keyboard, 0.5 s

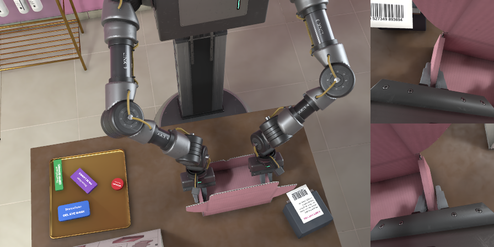R -9 1565 508, 7 92 -38, -98 -1 -20, 19. L 223 1559 554, 8 91 -42, -98 0 -20, 9. Base. Camera 2391, -3 89 46, 100 4 0

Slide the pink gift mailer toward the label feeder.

R> s1 z4 L> z17
